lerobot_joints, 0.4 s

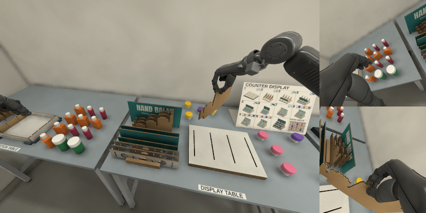R joints 93 62 -68 98 89 -73 -4, 510 -283 1221, 14 -6 -99, 78 63 7, 0, tips 15 39 125, 24 54 125, 7 54 125, -10 42 56, -22 42 51. L joints 68 96 -41 118 90 -78 25, 358 429 1215, 0 0 -100, -100 0 0, 96, tips 15 12 123, 21 -106 124, 4 -106 125, -13 -107 122, -28 -104 102. Torso joints 387. Base. Head -3 39. Camera 77 -5 1491, 78 -5 -62, -6 -100 0
{"right_j1.pos": 93.0, "right_j2.pos": 61.7, "right_j3.pos": -68.2, "right_j4.pos": 98.3, "right_j5.pos": 89.5, "right_j6.pos": -72.7, "right_j7.pos": -3.8, "right_grip.pos": 0, "right_thumb_x.pos": 15.3, "right_thumb_y.pos": 39.0, "right_thumb_z.pos": 124.9, "right_index_x.pos": 23.5, "right_index_y.pos": 54.5, "right_index_z.pos": 125.3, "right_middle_x.pos": 6.5, "right_middle_y.pos": 54.1, "right_middle_z.pos": 125.4, "right_ring_x.pos": -10.4, "right_ring_y.pos": 42.3, "right_ring_z.pos": 55.9, "right_little_x.pos": -22.0, "right_little_y.pos": 42.0, "right_little_z.pos": 51.0, "left_j1.pos": 67.7, "left_j2.pos": 96.3, "left_j3.pos": -40.8, "left_j4.pos": 118.4, "left_j5.pos": 90.1, "left_j6.pos": -78.3, "left_j7.pos": 24.8, "left_grip.pos": 100, "left_thumb_x.pos": 15.1, "left_thumb_y.pos": 12.0, "left_thumb_z.pos": 123.1, "left_index_x.pos": 21.1, "left_index_y.pos": -105.7, "left_index_z.pos": 124.2, "left_middle_x.pos": 4.0, "left_middle_y.pos": -106.2, "left_middle_z.pos": 125.3, "left_ring_x.pos": -12.5, "left_ring_y.pos": -106.9, "left_ring_z.pos": 121.5, "left_little_x.pos": -28.1, "left_little_y.pos": -104.4, "left_little_z.pos": 102.2, "t1.pos": 386.8, "forward.pos": 0.0, "left.pos": 0.0, "turn_left.pos": 0.0, "pan.pos": -3.5, "tilt.pos": 38.5}

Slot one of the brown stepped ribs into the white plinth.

{"right_j1.pos": 80.9, "right_j2.pos": 75.4, "right_j3.pos": -64.8, "right_j4.pos": 93.0, "right_j5.pos": 106.8, "right_j6.pos": -68.5, "right_j7.pos": -39.1, "right_grip.pos": 0, "right_thumb_x.pos": 16.3, "right_thumb_y.pos": 54.3, "right_thumb_z.pos": 119.6, "right_index_x.pos": 22.1, "right_index_y.pos": 47.6, "right_index_z.pos": 122.7, "right_middle_x.pos": 6.2, "right_middle_y.pos": 47.4, "right_middle_z.pos": 122.4, "right_ring_x.pos": -10.5, "right_ring_y.pos": 42.5, "right_ring_z.pos": 55.6, "right_little_x.pos": -21.4, "right_little_y.pos": 41.2, "right_little_z.pos": 50.7, "left_j1.pos": 67.7, "left_j2.pos": 96.3, "left_j3.pos": -40.7, "left_j4.pos": 118.4, "left_j5.pos": 90.0, "left_j6.pos": -78.4, "left_j7.pos": 24.8, "left_grip.pos": 100, "left_thumb_x.pos": 15.1, "left_thumb_y.pos": 12.0, "left_thumb_z.pos": 123.1, "left_index_x.pos": 21.1, "left_index_y.pos": -105.6, "left_index_z.pos": 124.2, "left_middle_x.pos": 4.0, "left_middle_y.pos": -106.2, "left_middle_z.pos": 125.3, "left_ring_x.pos": -12.5, "left_ring_y.pos": -106.9, "left_ring_z.pos": 121.5, "left_little_x.pos": -28.1, "left_little_y.pos": -104.4, "left_little_z.pos": 102.2, "t1.pos": 386.5, "forward.pos": 0.0, "left.pos": 0.1, "turn_left.pos": 0.0, "pan.pos": -3.5, "tilt.pos": 38.5}
